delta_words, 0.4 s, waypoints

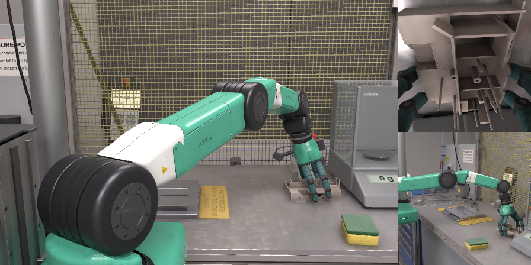R 331 389 1076, 33 94 6, 3 -8 100, 95, tips 18 -57 146, 18 55 146, -18 55 146, -18 -55 146. Camera 415, 0 21 98, 100 1 0

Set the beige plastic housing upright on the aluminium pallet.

R close 19t500530499i500450491m500449491r500551491
